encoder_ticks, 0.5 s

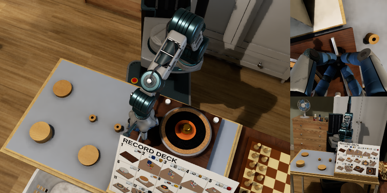R joints -43 73 19 104 1 58 138, 510 -73 889, -1 0 -100, -98 -21 1, 20, tips 0 -19 156, 20 0 157, 0 20 157, -20 0 156. Torso joints 526. Base. Camera 950 -46 2053, -45 -2 -89, -7 100 1
1554,2875,2264,3226,2054,2704,3618,20,0,-19,156,20,0,157,0,20,157,-20,0,156,526,0,0,2048

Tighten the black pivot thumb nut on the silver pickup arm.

1553,2874,2262,3229,2055,2703,3600,26,0,-23,156,23,0,157,0,24,157,-24,0,156,526,0,0,2048
